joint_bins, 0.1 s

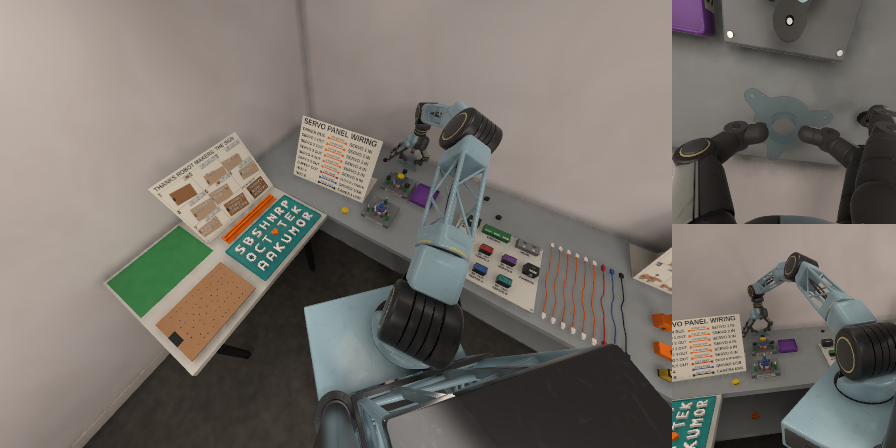R joints 40 71 27 51 -30 63 -64, 853 -439 49, 1 -1 -100, 66 75 0, 36, tips 0 -31 158, 30 113 167, 0 28 160, -30 113 166. Torso joints 503. Base. Camera 9 186 872, 54 -13 -83, -24 -97 0

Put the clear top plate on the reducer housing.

130 123 128 133 129 129 128 35 128 128 128 128 126 129 128 128 128 128 126 129 128 128 128 128
